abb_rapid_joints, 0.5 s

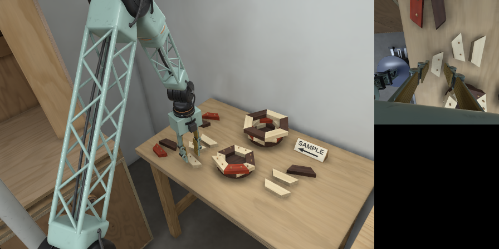R joints -23 38 118 0 24 -55, 641 259 61, 0 0 -100, 98 -21 0, 53. Torso joints 155. Base. Camera 44 -459 927, 52 62 -60, 70 -71 -13
MoveAbsJ [-23.0,37.6,118.4,0.1,23.9,-55.2], vmax, fine, tool0;
g_MoveTo 53.0;
Set_torso [155.2];
Set_base [0.0,0.0,0.0];

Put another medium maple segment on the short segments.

MoveAbsJ [-22.9,40.1,118.9,0.3,20.8,-55.4], vmax, fine, tool0;
